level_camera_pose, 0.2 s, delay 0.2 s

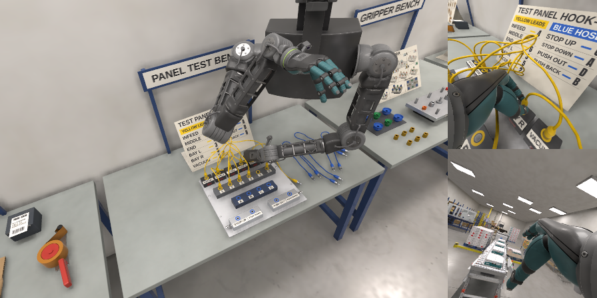R 244 371 586, 46 65 -61, 12 -72 -68, 96, tips 15 -12 123, 21 106 124, 4 106 125, -13 107 122. L 65 1034 1052, 10 77 63, 99 -7 -8, 1, tips 13 -35 124, 17 -57 126, 7 -45 63, -10 -43 56. Base. Camera 1109, -6 68 73, 100 9 0
R561593396546565439512428432096t500500500i500500500m500500500r500500500 L516759513510577563599493492001t500500500i500500500m500500500r500500500 B500500500

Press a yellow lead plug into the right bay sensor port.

R561593397 L518762512504577564600501492000t507463482i507536480
